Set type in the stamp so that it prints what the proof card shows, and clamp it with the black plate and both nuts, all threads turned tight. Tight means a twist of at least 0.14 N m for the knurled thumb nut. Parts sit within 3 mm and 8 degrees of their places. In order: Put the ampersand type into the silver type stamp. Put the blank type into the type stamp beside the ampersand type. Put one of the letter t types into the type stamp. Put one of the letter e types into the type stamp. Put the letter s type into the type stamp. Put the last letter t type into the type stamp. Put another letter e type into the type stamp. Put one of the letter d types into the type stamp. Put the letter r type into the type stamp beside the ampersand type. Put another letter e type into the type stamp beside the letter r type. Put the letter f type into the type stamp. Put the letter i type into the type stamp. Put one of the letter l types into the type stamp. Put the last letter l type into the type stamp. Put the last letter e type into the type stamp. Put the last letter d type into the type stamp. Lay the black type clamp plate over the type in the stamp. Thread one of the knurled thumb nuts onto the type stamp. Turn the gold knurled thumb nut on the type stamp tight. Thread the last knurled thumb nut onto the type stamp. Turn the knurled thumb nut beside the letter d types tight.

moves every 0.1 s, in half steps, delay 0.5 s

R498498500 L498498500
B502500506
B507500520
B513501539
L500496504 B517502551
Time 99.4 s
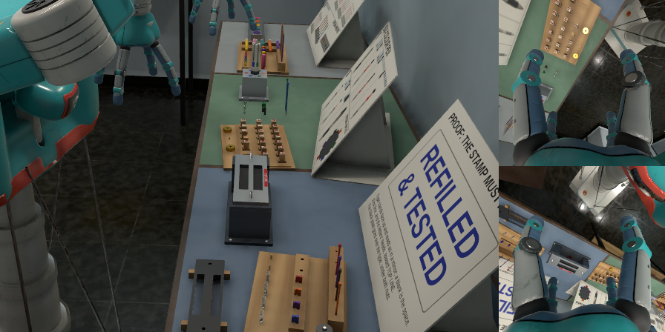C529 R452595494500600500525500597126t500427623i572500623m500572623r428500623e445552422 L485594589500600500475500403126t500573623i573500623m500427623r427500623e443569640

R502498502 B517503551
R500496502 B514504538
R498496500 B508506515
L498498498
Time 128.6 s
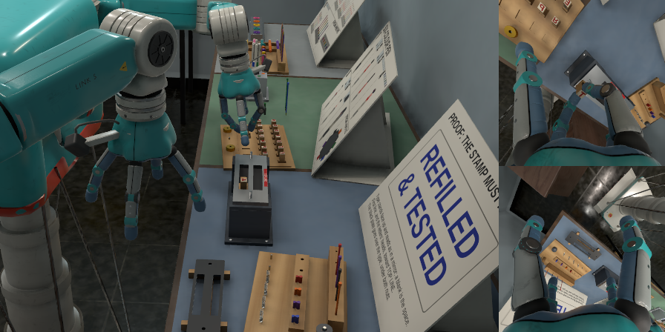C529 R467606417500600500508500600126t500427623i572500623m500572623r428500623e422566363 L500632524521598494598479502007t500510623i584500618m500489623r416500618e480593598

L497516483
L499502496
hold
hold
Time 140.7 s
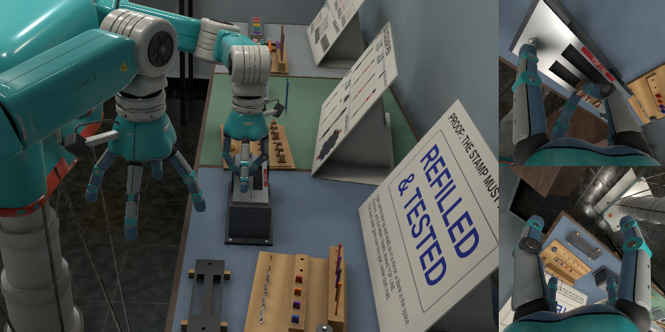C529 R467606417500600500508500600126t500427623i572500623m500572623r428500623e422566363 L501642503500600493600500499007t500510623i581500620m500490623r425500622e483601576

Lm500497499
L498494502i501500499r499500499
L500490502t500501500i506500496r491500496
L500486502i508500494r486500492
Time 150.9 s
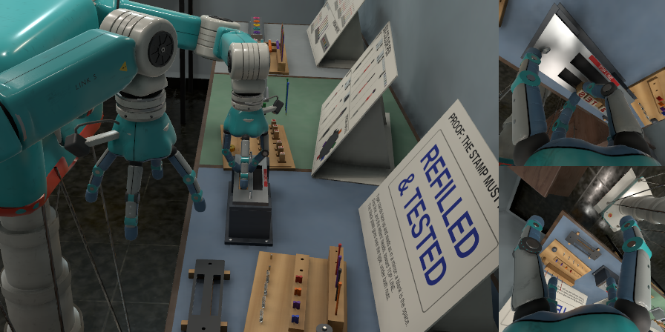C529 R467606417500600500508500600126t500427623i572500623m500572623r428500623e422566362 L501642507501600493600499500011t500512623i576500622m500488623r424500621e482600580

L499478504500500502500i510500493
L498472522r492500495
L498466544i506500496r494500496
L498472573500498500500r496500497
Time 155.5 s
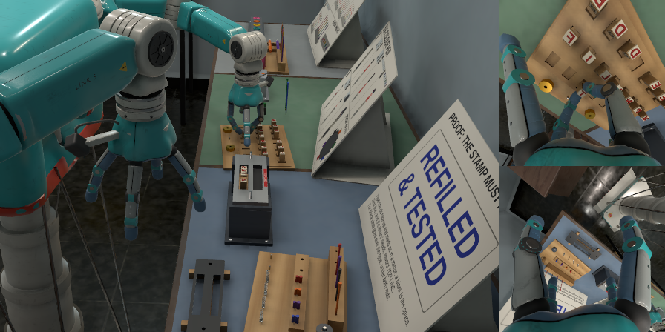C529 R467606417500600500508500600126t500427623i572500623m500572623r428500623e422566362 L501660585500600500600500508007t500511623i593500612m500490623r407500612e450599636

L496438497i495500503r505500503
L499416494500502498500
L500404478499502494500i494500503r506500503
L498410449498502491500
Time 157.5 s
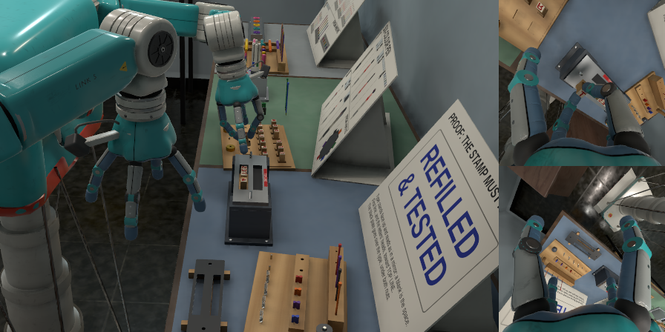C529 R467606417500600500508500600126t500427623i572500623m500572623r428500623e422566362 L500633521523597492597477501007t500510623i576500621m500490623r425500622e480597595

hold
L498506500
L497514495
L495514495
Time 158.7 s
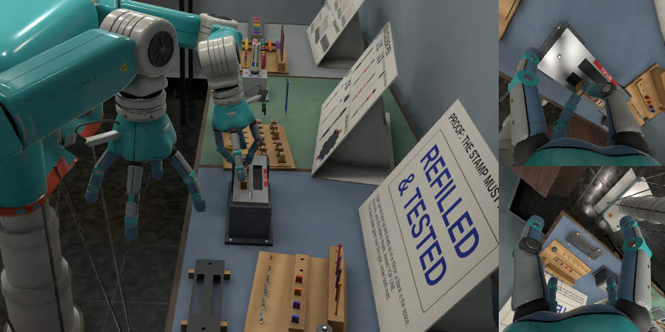C529 R467606417500600500508500600126t500427623i572500623m500572623r428500623e422566362 L499641511524597491597476501007t500510623i576500621m500490623r425500622e481601587

L503498494500500512500
L503496496499500506500
L500496500
hold
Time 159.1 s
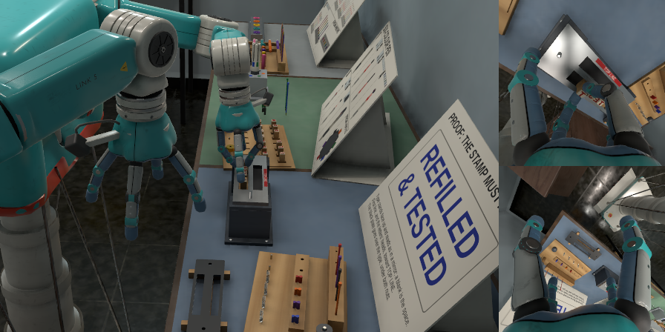C529 R467606417500600500508500600126t500427623i572500623m500572623r428500623e422566362 L500642510509599492600491500007t500510623i576500621m500490623r425500622e482602584

hold
L498496500500500498500t500493496m500510495
Lt500498499m500503499
L498496500500500498500t500501500m500499500
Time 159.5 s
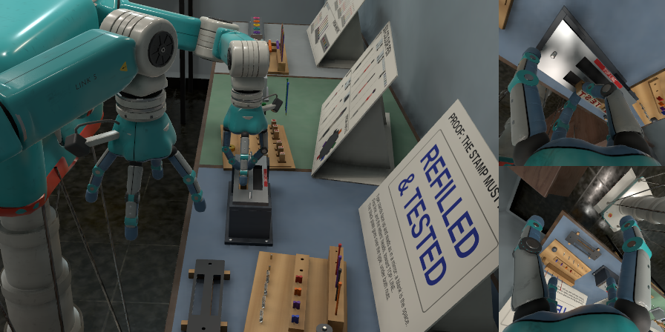C529 R467606417500600500508500600126t500427623i572500623m500572623r428500623e422566362 L501642509500600491600500500007t500510623i576500621m500490623r425500622e482602583

L498496500500500498500t500502500m500498500
L498496502501500496500t500503500m500498500
L498494502
L498490500t500501500i501500499m500498500r499500499
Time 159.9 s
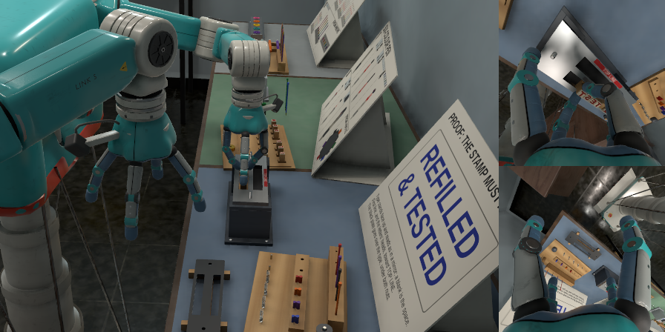C529 R467606417500600500508500600126t500427623i572500623m500572623r428500623e422566362 L500642509500600491600499499007t500510623i576500621m500490623r425500622e482602583

L498486498i510500495r489500494
L498482498i514500492r488500494
L499478504500500502500r488500493
L506472522i510500493r489500492
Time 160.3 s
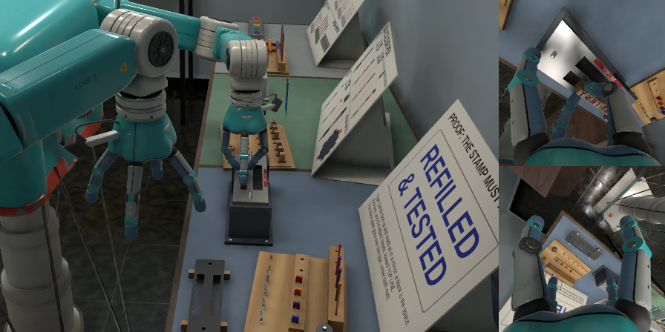C529 R467606417500600500508500600126t500427623i572500623m500572623r428500623e422566362 L500642510502600492600498500013t500513623i576500621m500487624r425500622e482602583

L515468541i508500494r494500496
L524472568502498500500i506500495r495500496
L532480588504496501500i504500497r496500497
L536490598504496501500r495500495
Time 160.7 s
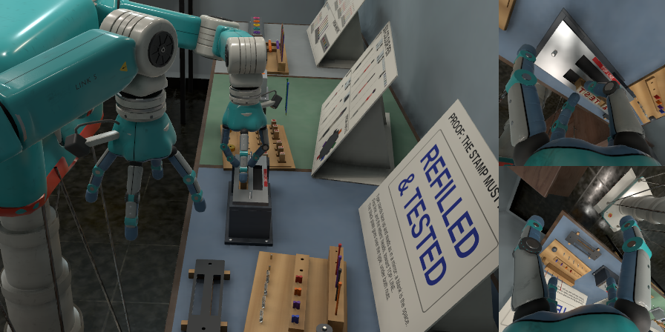C529 R467606417500600500508500600126t500427623i572500623m500572623r428500623e422566362 L500640509503600492600497500015t500514623i583500618m500486624r417500618e482600583

L536496602504496501500
L534496602504496501500
L532496600504496501500r497500497
L530500599504496501500
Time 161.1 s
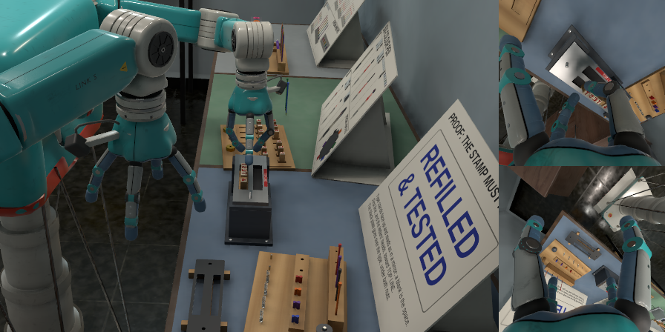C529 R467606417500600500508500600126t500427623i572500623m500572623r428500623e422566362 L504635518502600492600498500015t500514623i594500610m500486624r409500613e481597590

L532506600504496501500r497500497
L533520596504496501500
L530538587506496501500
L520560565
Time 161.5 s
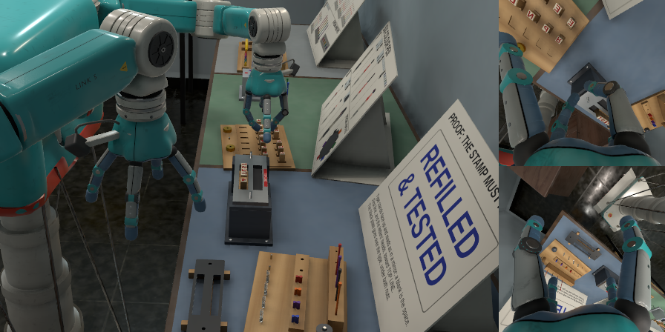C529 R467606417500600500508500600126t500427623i572500623m500572623r428500623e422566362 L512634540501600495600499503015t500514623i596500609m500486624r407500611e476595605

L513574539504498501500r495500495
L505570517
L499552504
L496526501r497500497
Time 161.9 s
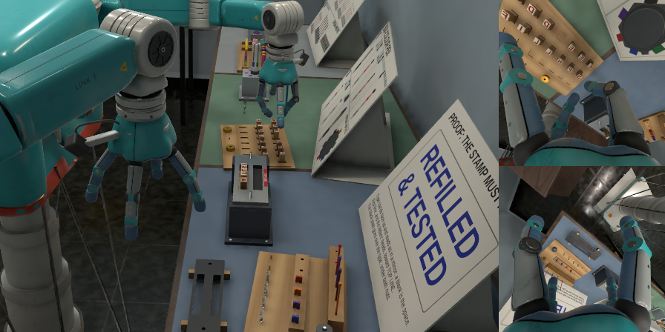C529 R467606417500600500508500600126t500427623i572500623m500572623r428500623e422566362 L520638564500600498600500507015t500514623i596500609m500486624r408500612e469595617

L498506500r497500497
hold
hold
hold
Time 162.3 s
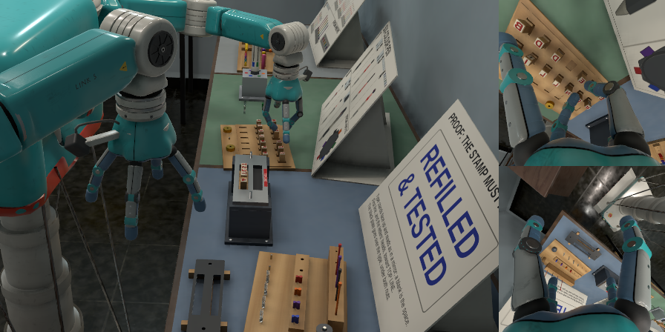C529 R467606417500600500508500600126t500427623i572500623m500572623r428500623e422566362 L522653572499600500600501508015t500514623i596500609m500486624r407500611e467601618

hold
L496508497t500502500m500498500
L496520497
L496520499
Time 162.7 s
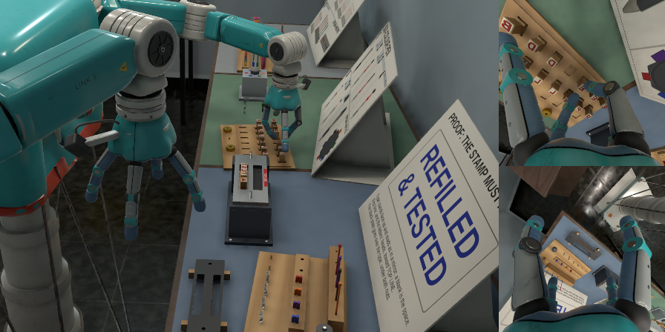C529 R467606417500600500508500600126t500427623i572500623m500572623r428500623e422566362 L522655572500600500600500508015t500514623i596500609m500486624r407500612e467601618

L500512500
hold
hold
hold
L498496502t500495500m500506500
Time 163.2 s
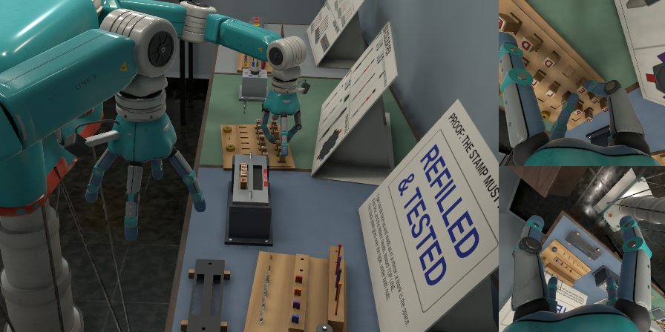C529 R467606417500600500508500600126t500427623i572500623m500572623r428500623e422566362 L522659571500600500600500508018t500516623i596500609m500484624r407500612e467602618

hold
L498496502t500495500m500506499
Lt500495500m500507499
Lt500498499m500504498
Lt500495497i499500501m500509495r498500498
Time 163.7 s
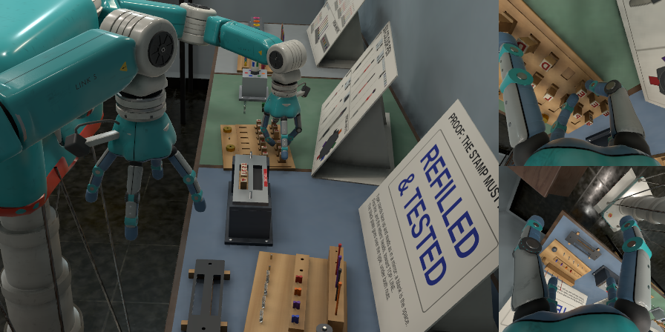C529 R467606417500600500508500600126t500427623i572500623m500572623r428500623e422566362 L522660571500600500600500508017t500515623i596500609m500484624r407500612e467603618

Lt500492495i496500503m500514492r501500501
Lt500490494i493500505m500514492r503500503
L498496500r505500503
Li495500504r505500503
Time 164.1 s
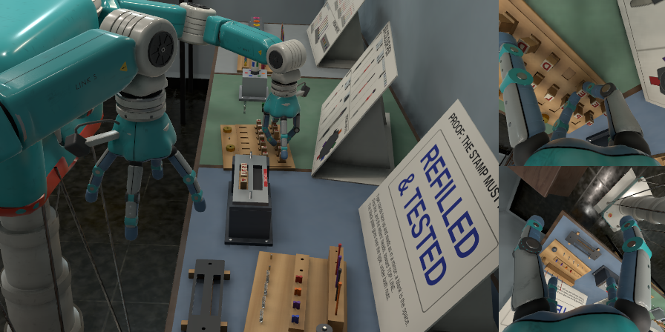C529 R467606417500600500508500600126t500427623i572500623m500572623r428500623e422566362 L522660571500600500600500508009t500511624i596500609m500489624r407500612e467603618

L498494500i494500504r505500503
L498492500r506500503
L498482500
L500464500i494500504r506500503
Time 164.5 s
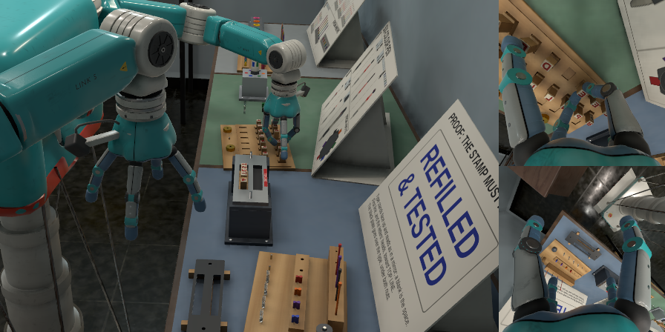C529 R467606417500600500508500600126t500427623i572500623m500572623r428500623e422566362 L522660571500600500600500508007t500510623i591500613m500490623r411500614e467603618

L500438500498500498500i494500503r505500503
L497412495497502495500i494500503
L489406482495502493500i494500503r504500502
L480412455492502490500
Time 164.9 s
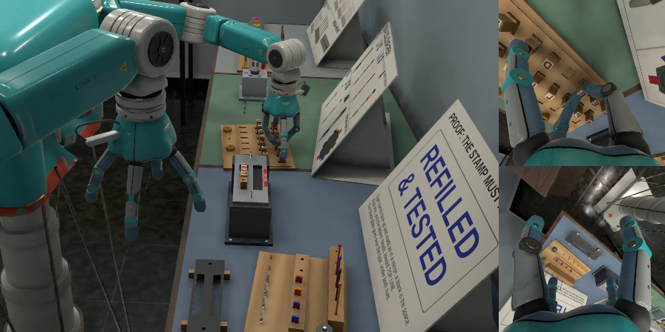C529 R467606417500600500508500600126t500427623i572500623m500572623r428500623e422566362 L522658571500600501600500508007t500510623i586500616m500490623r418500618e467603618

L468434431492504488500
L459460415492504486500i497500502
L457480404492504488500
L456490398492504488500e527518456
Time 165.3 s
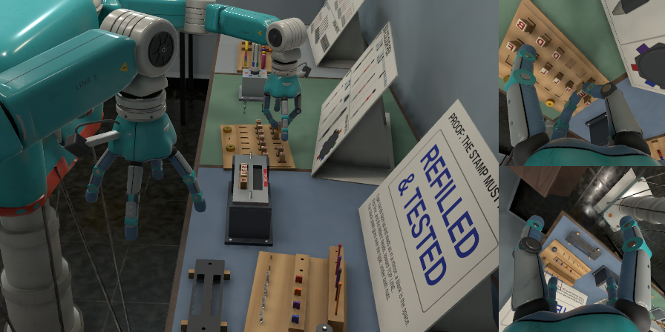C529 R467606417500600500508500600126t500427623i572500623m500572623r428500623e422566362 L521642570503600498600497507007t500510623i579500619m500490623r422500621e467596620

L455496394492504488500e528522448
L455498394492504488500
L457500396492504488500
L459506403494504489500
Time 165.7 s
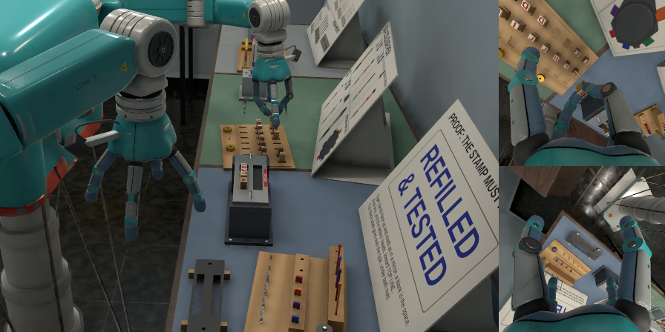C529 R467606417500600500508500600126t500427623i572500623m500572623r428500623e422566362 L515633555511599493599489505007t500510623i577500621m500490623r424500621e469593618

L466512420495504493500
L476520445
L485520471
hold
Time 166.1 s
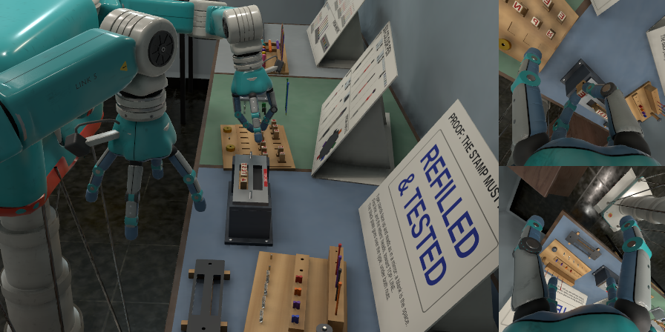C529 R467606417500600500508500600126t500427623i572500623m500572623r428500623e422566362 L506633531520597487598480503007t500510623i575500622m500490623r424500621e475597608

L498500500500500498500
hold
L498496500
L498500498
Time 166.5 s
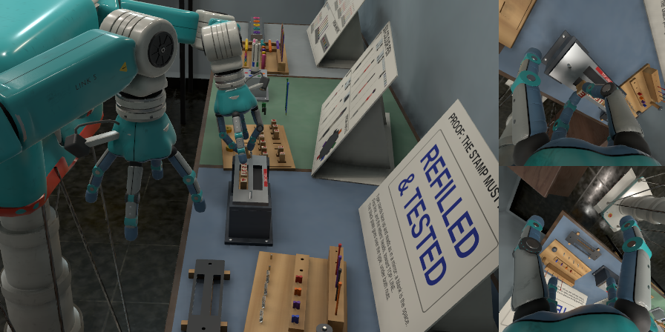C529 R467606417500600500508500600126t500427623i572500623m500572623r428500623e422566362 L500637516524596484597476501007t500510623i575500622m500490623r424500621e479601595

L499508494
L499514494
L501510496
L498504498500500502500
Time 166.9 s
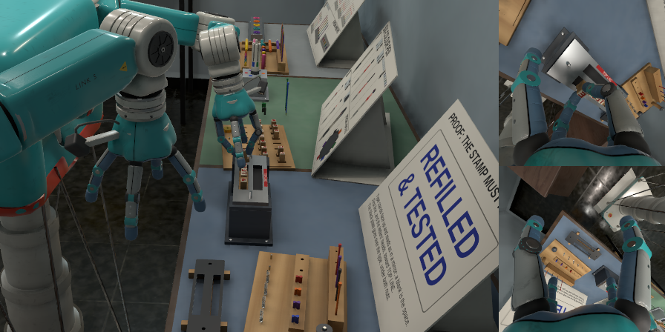C529 R467606417500600500508500600126t500427623i572500623m500572623r428500623e422566362 L500638516524596485597476501007t500510623i575500622m500490623r424500621e479602594

L492500499
L492498499500500508500
L498500498501500516500
L505502497500502522500
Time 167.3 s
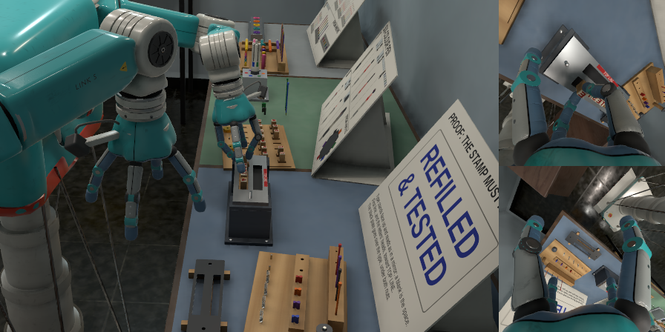C529 R467606417500600500508500600126t500427623i572500623m500572623r428500623e422566362 L500641514524596484597476501007t500510623i575500622m500490623r424500621e479603593

L507500495499502526500
L507498495500502522500
L505500495501502516500
L503498494
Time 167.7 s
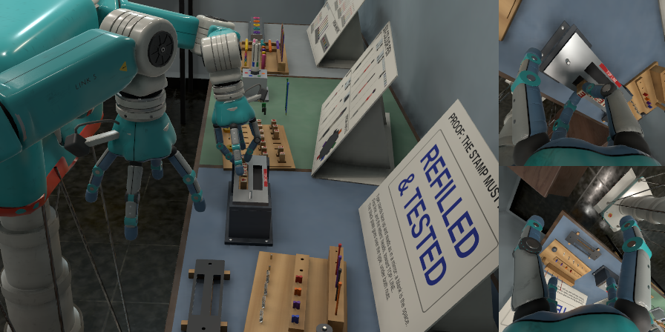C529 R467606417500600500508500600126t500427623i572500623m500572623r428500623e422566362 L499641514520597485598480502007t500510623i575500622m500490623r424500621e479604593

L500496498500500502500
hold
hold
hold
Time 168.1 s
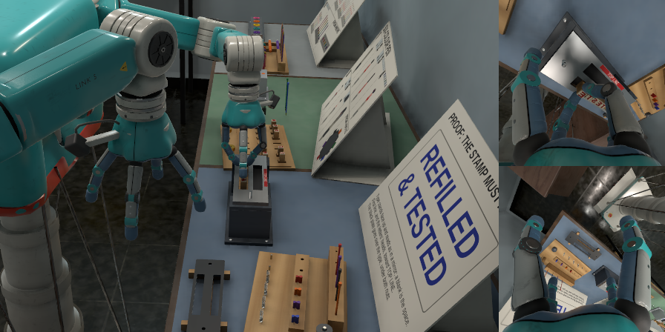C529 R467606417500600500508500600126t500427623i572500623m500572623r428500623e422566362 L500642513503599484600497500007t500510623i575500622m500490623r424500621e480604590

Lt500495498m500507497
L498498500500500498500t500501500m500501500
Lt500502500m500499500
L498496500500500498500t500503500m500497500
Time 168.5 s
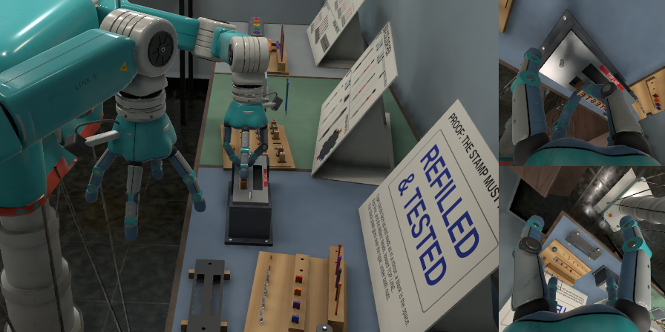C529 R467606417500600500508500600126t500427623i572500623m500572623r428500623e422566362 L501642513500599485600500500007t500510623i575500622m500490623r424500621e480604589

L498494500498500498500
L500492500499500496500
L498490500500500498500i508500496m500498500r492500496
L498486500i512500494r486500492
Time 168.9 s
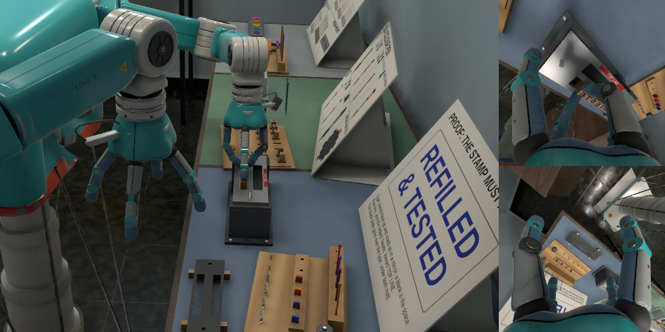C529 R467606417500600500508500600126t500427623i572500623m500572623r428500623e422566362 L501642513501599485600499500010t500512623i575500622m500489624r424500621e480604589

L498484500i516500490r486500492
L500480502500500502500i513500491r488500492
L503472519r492500494
L507466540i506500495r495500495
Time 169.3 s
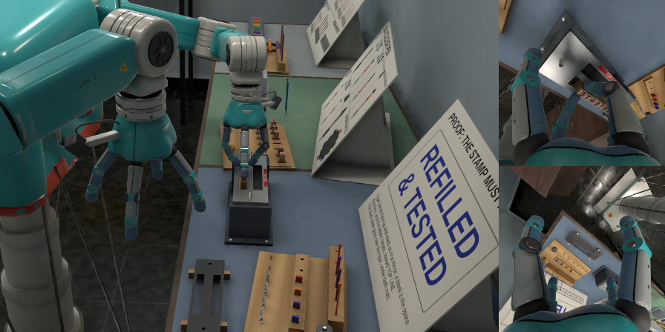C529 R467606417500600500508500600126t500427623i572500623m500572623r428500623e422566362 L501641513503599484600497500014t500514623i576500622m500486624r423500621e480603589

L514472566502500500500i503500497r497500497
L522482586504498501500i503500497r498500498
L525490596506498501500i502500498
L524494598506498501500
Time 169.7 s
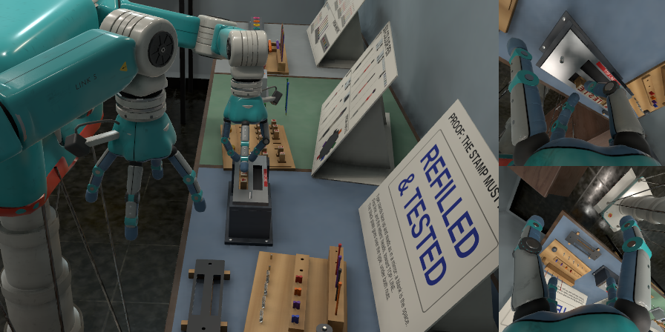C529 R467606417500600500508500600126t500427623i572500623m500572623r428500623e422566362 L501638514502599484600498500015t500514623i592500612m500485624r407500612e480601590

L522496598506496501500
L523496596506496501500
L523496596506498501500
L522498598506498501500
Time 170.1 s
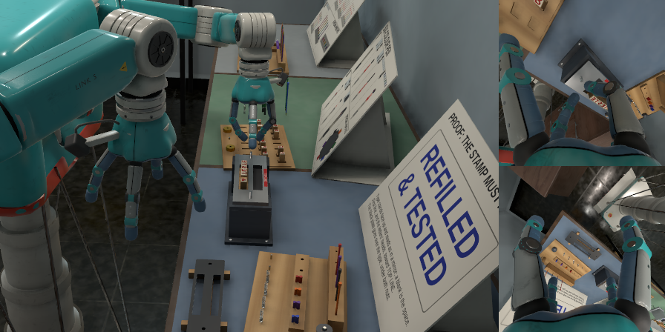C529 R467606417500600500508500600126t500427623i572500623m500572623r428500623e422566362 L505634528502599486600499501015t500514623i595500609m500485624r405500609e478599599

L520498597506496499500
L520498599506496499500
L520500597506496501500
L520504597506498501500
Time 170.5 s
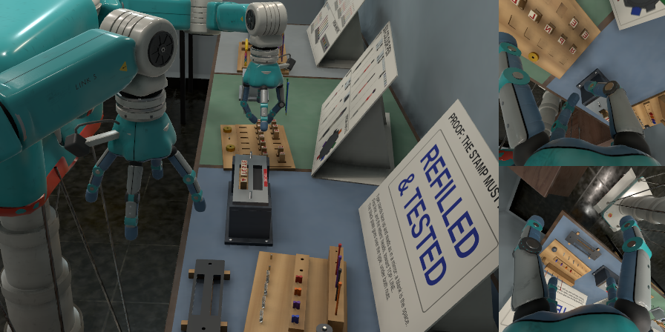C529 R467606417500600500508500600126t500427623i572500623m500572623r428500623e422566362 L511634553501600491600500503015t500514623i596500609m500485624r404500609e470596616

L519520593506498501500
L517540585506496499500
L513564559506498499500
L508578534504498501500
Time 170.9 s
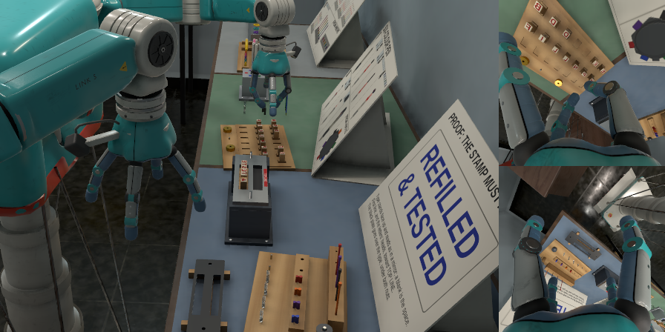C529 R467606417500600500508500600126t500427623i572500623m500572623r428500623e422566362 L515634572501600495600500505015t500514623i596500609m500485624r404500609e464593624

L504568513
L502548502
L498524500
hold
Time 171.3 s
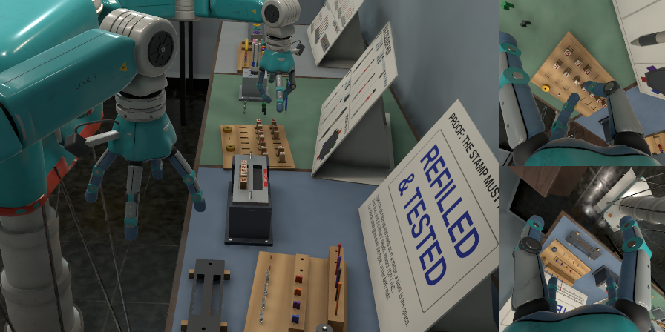C529 R467606417500600500508500600126t500427623i572500623m500572623r428500623e422566362 L519644592500600499600500507015t500514623i596500609m500485624r404500609e458594630

hold
L500496500
L500498500t500502500m500499499
L500508498
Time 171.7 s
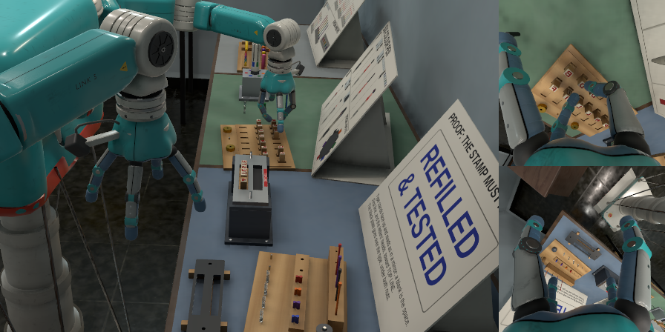C529 R467606417500600500508500600126t500427623i572500623m500572623r428500623e422566362 L520655594499600500600501508015t500514623i596500609m500485624r404500609e457599630

L498518498
L498518500m500499500
L500510500
L500504500
hold
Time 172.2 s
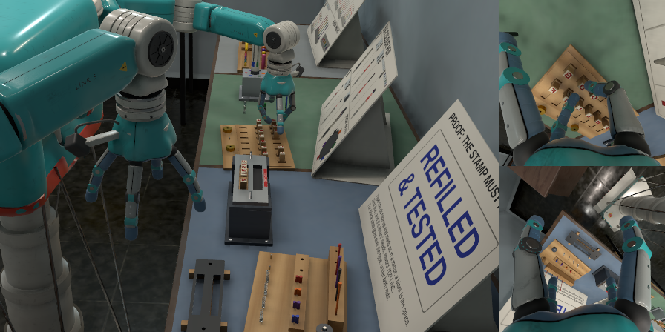C529 R467606417500600500508500600126t500427623i572500623m500572623r428500623e422566362 L520657594500600500600500508017t500515623i596500609m500485623r404500609e457600630

hold
hold
Lt500495500m500504500
L500494500
